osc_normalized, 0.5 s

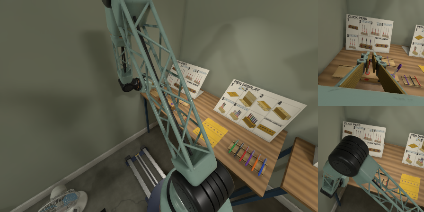R 670 -378 183, 0 -92 -40, -100 0 0, 10. Camera 45 157 684, 58 -47 -67, -63 -78 0

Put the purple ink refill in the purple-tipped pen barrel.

[-0.197, -0.223, 0.039, 0.464, -0.008, -0.036, 0.89]
